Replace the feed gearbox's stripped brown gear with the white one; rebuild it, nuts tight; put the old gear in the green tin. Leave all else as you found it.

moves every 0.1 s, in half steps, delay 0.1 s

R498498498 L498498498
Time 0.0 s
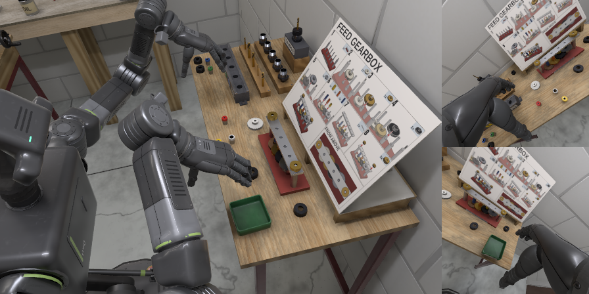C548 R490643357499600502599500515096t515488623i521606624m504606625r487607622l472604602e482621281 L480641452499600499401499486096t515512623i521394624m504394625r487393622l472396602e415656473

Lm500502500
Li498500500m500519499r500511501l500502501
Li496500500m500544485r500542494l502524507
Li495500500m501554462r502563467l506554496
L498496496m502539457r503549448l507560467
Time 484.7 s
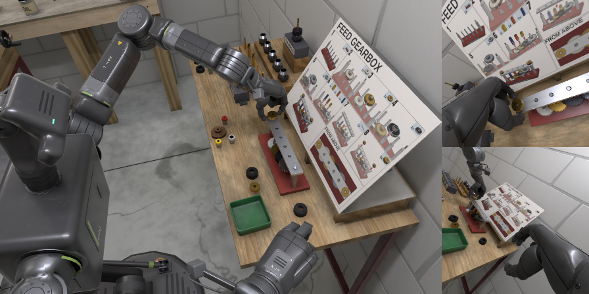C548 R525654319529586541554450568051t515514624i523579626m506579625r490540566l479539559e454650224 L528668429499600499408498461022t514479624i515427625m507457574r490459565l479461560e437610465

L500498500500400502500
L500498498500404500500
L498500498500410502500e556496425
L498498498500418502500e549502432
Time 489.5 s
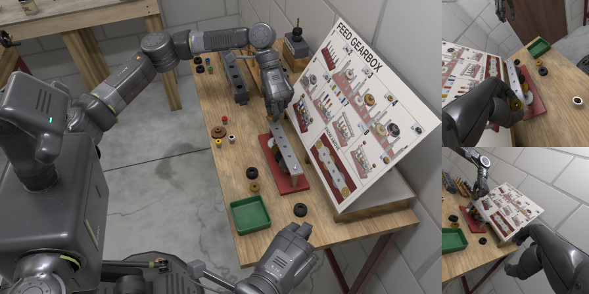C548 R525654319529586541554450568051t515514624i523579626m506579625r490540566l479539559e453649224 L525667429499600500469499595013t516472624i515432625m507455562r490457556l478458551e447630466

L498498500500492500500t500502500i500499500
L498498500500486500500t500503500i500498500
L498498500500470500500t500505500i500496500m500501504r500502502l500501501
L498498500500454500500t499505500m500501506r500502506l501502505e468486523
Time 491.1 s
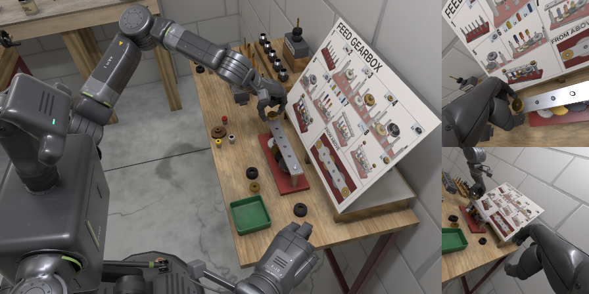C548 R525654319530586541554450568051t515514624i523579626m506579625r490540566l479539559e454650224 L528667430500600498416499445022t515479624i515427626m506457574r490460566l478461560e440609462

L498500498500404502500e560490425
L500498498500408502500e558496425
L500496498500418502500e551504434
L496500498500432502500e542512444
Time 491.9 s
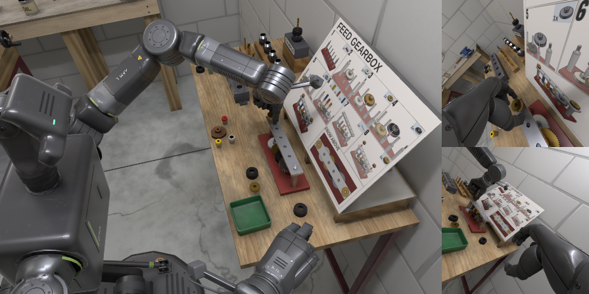C548 R525654319529586541554450568051t515514624i523579626m506579625r490540566l479539559e454650224 L529667432501600499511499401022t515479624i515427626m506457574r490460566l479461560e459609440

hold
hold
hold
Lt500496500i500506500
L498498502500502500500
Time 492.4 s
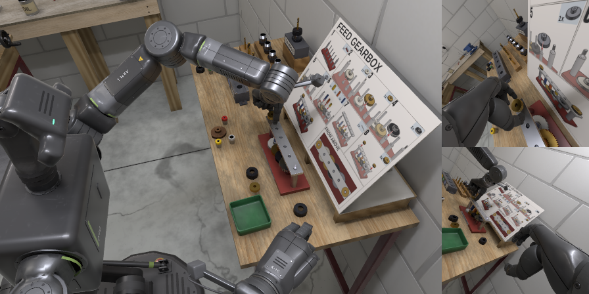C548 R525654319529586541554450568051t515514624i523579626m506579625r490540566l479539559e454650224 L529667432501600500514499401022t515479624i515427626m506457574r490460566l479461560e460609439

Lt500496500i500506499
L498498502500504500500t500497500
L498498500500508500500t500497500i500501500
L498498500498512500500t499500500
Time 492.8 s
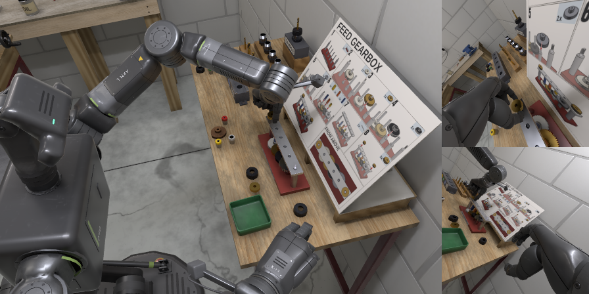C548 R525654319529586541554450568051t515514624i523579626m506579625r490540566l479539559e454650224 L529667432501600500513500401015t515474624i515432625m506457574r490460566l479461560e460609439

L496498500498524500500t500498499i501505499
L496498502500540498500t500495499i501507498m500500497r500500497l500500497
L496498502500556498500l501500497e469488539
L496498502500568500500t500495499i500506499m500500497r500500497e462490547
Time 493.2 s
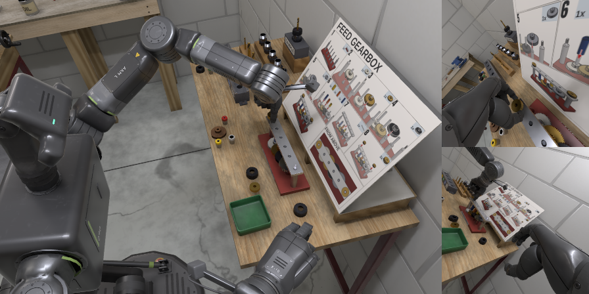C548 R525654319529586541554450568051t515514624i523579626m506579625r490540566l479539559e454650224 L529668431501600499489499401013t516473624i515433625m506457572r490460564l478461558e457608443

L496498500500578500500m500500497r500500497l501499498e456498558
L496498500500584500500t499494499i501506499m500500497l500500498e451506566
L496498502500588500500t499493499i502508498m500500497r500500497l500500498e447516568
L496498502498590500500t499492498i502510497m500500497r500500497l500500498e447526568
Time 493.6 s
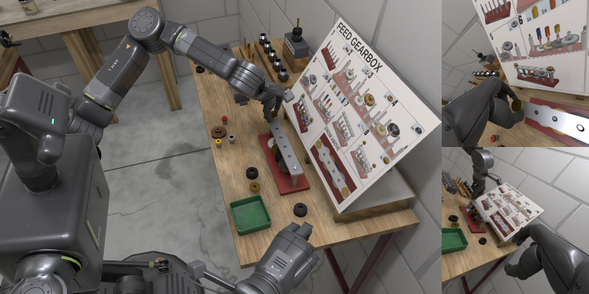C548 R525654319529586541554450568051t515514624i523579626m506579625r490540566l479539559e454650224 L529668430500600499442499418013t516472624i515433625m507457569r490460561l479460555e447607455

L496498502498588500500t499491498i501512497m500500497l500499498e451534564
L496498502498588498500t499490497i501513497m500500497r500499498l500499498e456536556
L496500502498588498500t499488497i502514496l500499498e464540547
L496498502500588500500m500499498r500499499
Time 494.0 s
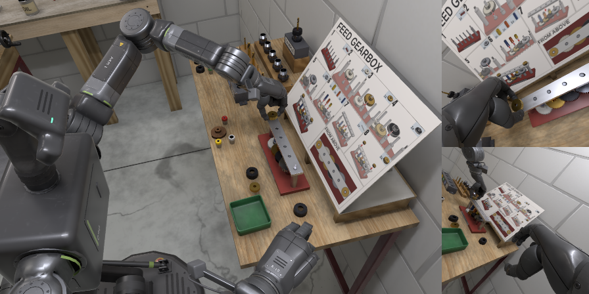C548 R525654319529586541554450568051t515514624i523579626m506579625r490540566l479539559e454650224 L528668429499600499402499479012t516471624i515433625m507457565r490459558l479459552e437613467

L496500502500586500500t499489497r499499499l500499499
L496500502498586500500m500499499
L496500504498586500500
L498500504498586500500i502515496r500499499
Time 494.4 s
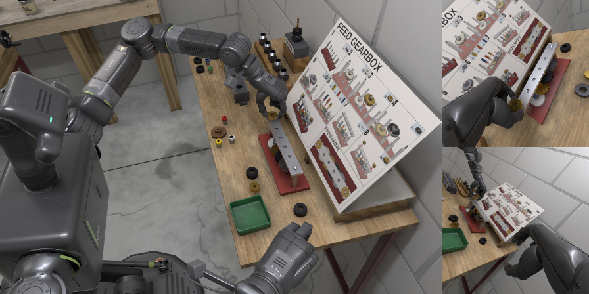C548 R525654319529586541554450568051t515514624i523579626m506579625r490540566l479539559e453649224 L527668428499600501409499542012t516471624i515433625m507455563r490459557l478458551e433622473

L498500502498584502500e539528483
L498500502498578502500e544520474
L498498502498564502500e542516473
L498498502498550500500e542512473
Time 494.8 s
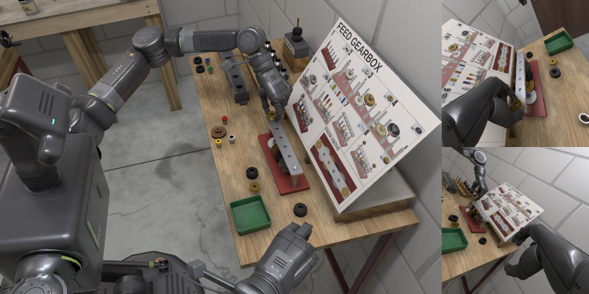C548 R525654319529586541554450568051t515514624i523579626m506579625r490540566l479539559e454650224 L525668429499600501447499585012t516471624i515433625m507455563r490458556l478458551e440629471

L498498502500536500500
L498498500500522502500
L498500500500510502500
hold
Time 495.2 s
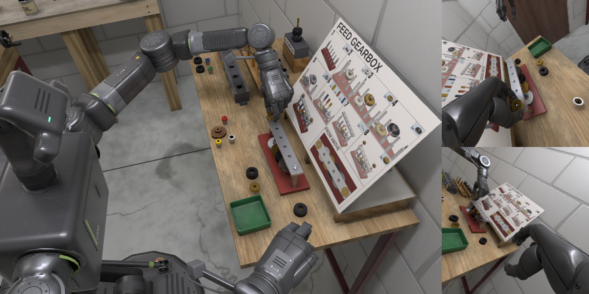C548 R525654319529586541554450568051t515514624i523579626m506579625r490540566l479539559e453649224 L525668429499600501468499595012t516471624i515433625m507455563r490458556l478458551e446630467

Lt498493498i502510497r500499499
Lt497497499i501506498r500499500
Lt498498499i501505499
Lt500499500i500502500
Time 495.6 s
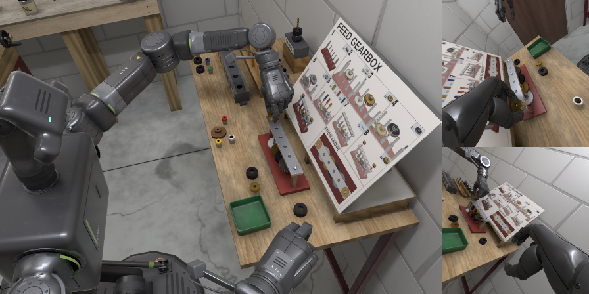C548 R525654319529586541554450568051t515514624i523579626m506579625r490540566l479539559e453649224 L525668429499600501469499595013t515472624i515433625m507455563r490457556l478458551e447630466

L498498502500498500500t501499500i500500501r500501500
Lt501500500i500499500
L498498500500496500500t500501500i500499500
L498498500500492500500t500502500i500498499
L498498500500488500500t500505500i500496500m500500501r500500501l500500501
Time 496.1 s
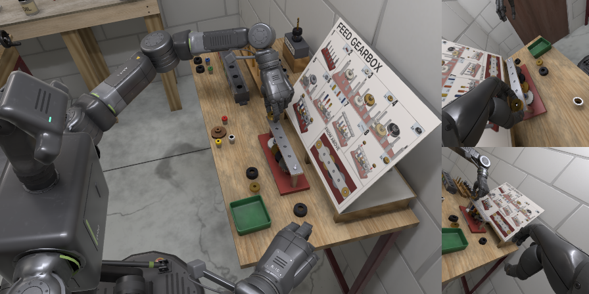C548 R525654319529586541554450568051t515514624i523579626m506579625r490540566l479539559e453649224 L525668429499600501467499594015t516473624i515431626m507455563r490458556l478458551e447630467

L496498498500474500500m500501505r500501504l501502503
L496496500500456500500t499504500i500498500m500502507l500501503
L496496500500434500500m500501507r500501507l500502505e456482530
L496496500500420500500m500500506r500501505l500500503e454470524
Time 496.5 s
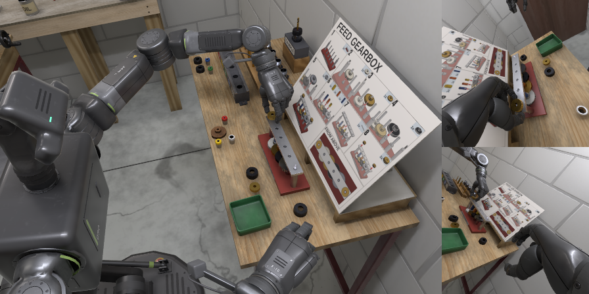C548 R525654319529586541554450568051t515514624i523579626m506579625r490540566l479539559e453649224 L526668429499600501449499586021t516478624i515427626m507457568r490459559l478460554e442630470

L496498498500416498500r500500504l500500503e459462515
L498496498500416498500r500500502l501501503e466452505
L498498498498416500500e483452491
L498494498498414500500
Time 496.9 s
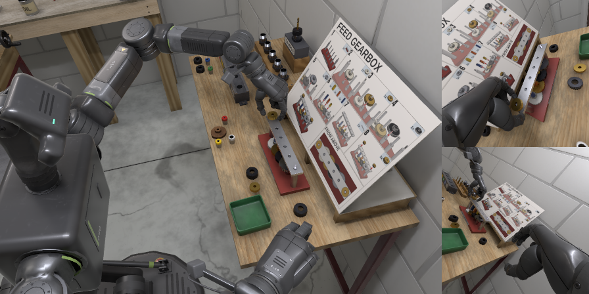C548 R525654319529587541554450568051t515514624i523579626m506579625r490540566l479539559e454650224 L526668429499600500409499542022t515479624i515427625m507457573r490460565l478460558e433622473

L498500498500412500500
L500496498502408500500
L500498500500404500500
L500496500500402500500
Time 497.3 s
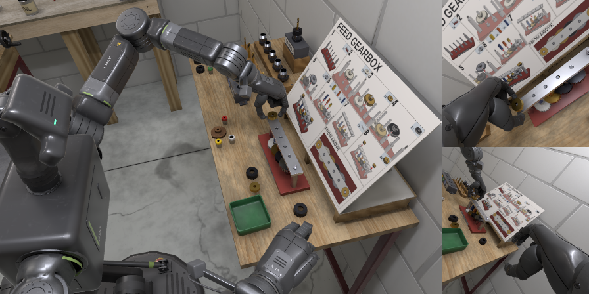C548 R525654319529586541554450568051t515514624i523579626m506579625r490540566l479539559e454650224 L528668429499600499401499488022t515479624i515427625m507457574r490460566l479461559e435612468

L500498500500402500500
L500498500500402500500
L500498500500404502500e562484421
L498498498500408502500e558492421
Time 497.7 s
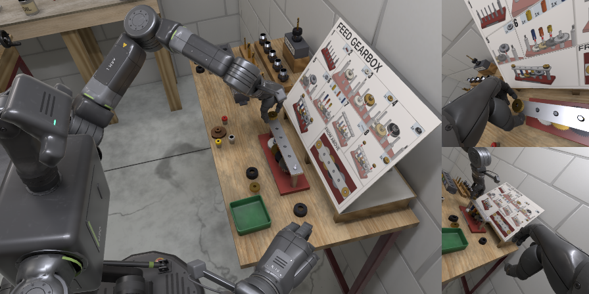C548 R525654319529586541554450568051t515514624i523579626m506579625r490540566l479539559e454650224 L529667431501600498440499420022t515479624i515427625m507457574r490460566l479461559e446606455

L498498496500416502500e553504430
L498502498500430502500e544514446
L500498500500448502500e533512457
L496500502500466502500
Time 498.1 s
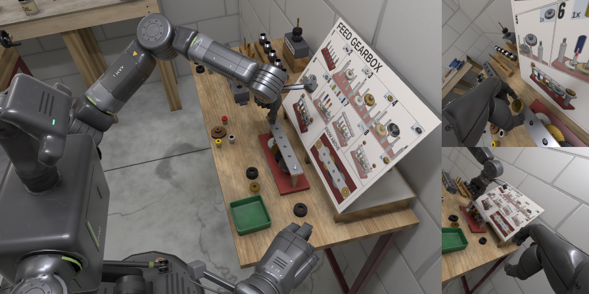C548 R525654319529586541554450568051t515514624i523579626m506579625r490540566l479539559e454650224 L529667432501600499496499400022t515479624i515427625m507457574r490460566l479461559e457606442

L496502502500480500500
hold
L498498500500498500500
hold
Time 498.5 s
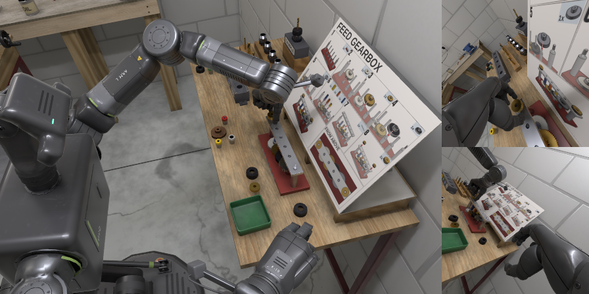C548 R525654319529586541554450568051t515514624i523579626m506579625r490540566l479539559e454650224 L529668432501600499514499401022t515479624i515427625m507457574r490460566l479461559e459607438

hold
hold
Lt500496500i500504500
L496498502500502500500
Lt500496500i500505500
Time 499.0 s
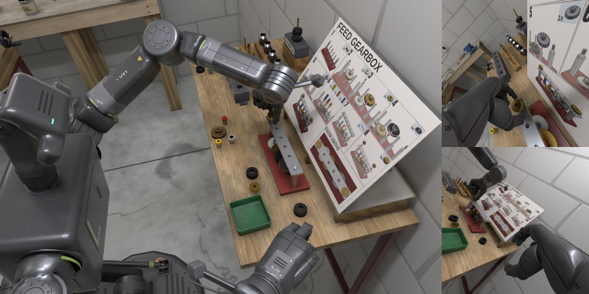C548 R525654319529586541554450568051t515514624i523579626m506579625r490540566l479539559e454650224 L529668432501600499514499401022t515479624i515427625m507457574r490460566l479461559e460608438

L498498502500504500500t500497500i500505500
L498498500500506500500t500497500i500505500
L498498500500512500500i499500500
L498498500498526500500t500499500i500503499
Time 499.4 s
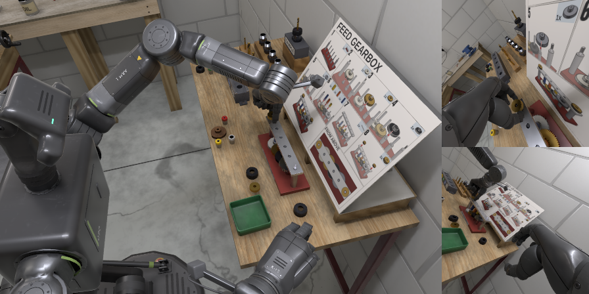C548 R525654319529586541554450568051t515514624i523579626m506579625r490540566l479539559e454650224 L529668432501600500512500401015t515474624i515432626m507457574r490460566l479461559e459607438

L496498500498540500500t500495499i501509498m500500499r500500499l500499499
L494498502500556500500t500490497i502515496m500500497r500500497l500500497
L496498502500568498500t500492498i502512497l501500497e462490549
L498498502500578498500t499495499i501508498m500500497r500500497l501500497e454494558
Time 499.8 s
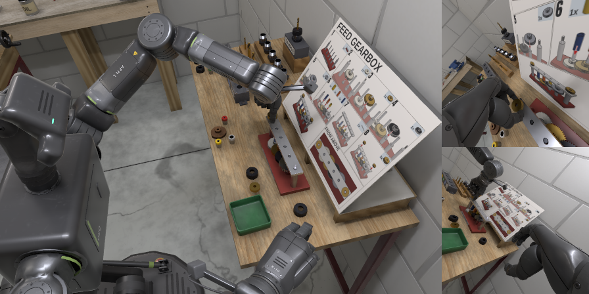C548 R525654319529586541554450568051t515514624i523579626m506579625r490540566l479539559e454650224 L529668431500600499483499401013t516473624i515434625m507457572r490460564l479461558e455606445

L496498502500586500500t499494499m500500497r500500497e449504566
L496498502498588500500m500500497r500500497l500500498e449516568
L496498502498588500500t500492498i502510498m500500497r500500497l500500498e449526568
L496498502500588500500t499491498i502512497m500500497l500500498e451534564
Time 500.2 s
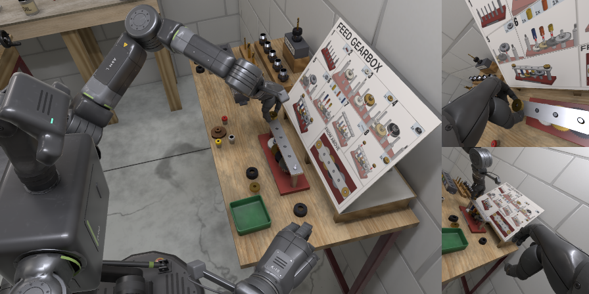C548 R525654319529586541554450568051t515514624i523579626m506579625r490540566l479539559e454650224 L529668430499600499429499429013t516473624i515434625m507456568r490460561l479461555e444606457

L496498502500590500500t499490497i502513496m500500497r500499497l500499498e456540558
L496498500498588500500t499488497i502515496m500500497e464542549
L496498502498586500500m500499498l500499499e473542538
L496498502498586500500t499489497r499499499l500499499e486550531
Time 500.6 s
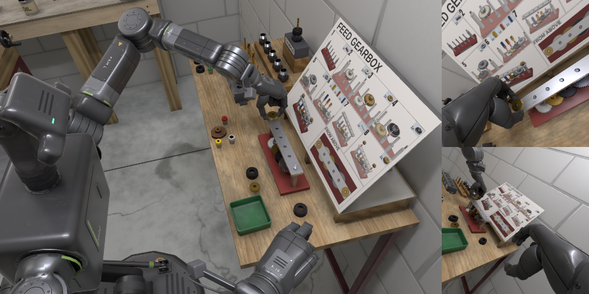C548 R525654319529586541554450568051t515514624i523579626m506579625r490540566l479539559e454650224 L528668429499600500401499487012t516472624i515434625m507456564r490459557l479460552e435614469

L498498502498586500500m500499499e504560522
L498500502498586500500
L496500502498588500500r500498499l500499499
L496498502498584502500
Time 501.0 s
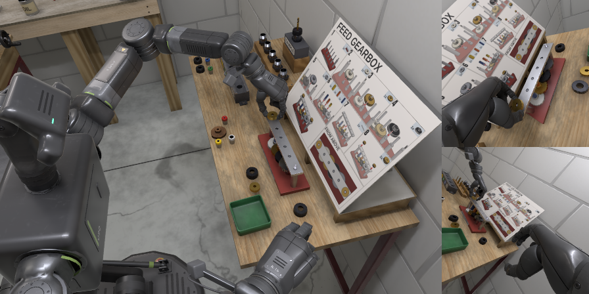C548 R525654319529587541554450568051t515514624i523579626m506579625r490540566l479539559e454650224 L527668428499600501413499549012t516472624i515434626m507455563r490458557l478459551e434625473

L496500502498576502500
L496500502498564502500
L496500500498550502500e536506473
L496500500500536502500
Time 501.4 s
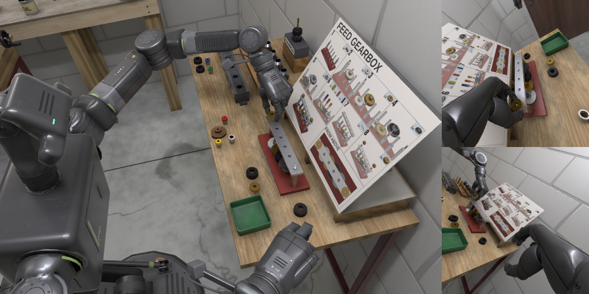C548 R525654319530586541554450568051t515514624i523579626m506579625r490540566l479539559e454650224 L526668429500600501447499585012t516471624i515433626m507455563r490457556l478458550e443631470

L496498500500522502500
L496498502500512500500
L496498502500504500500
hold
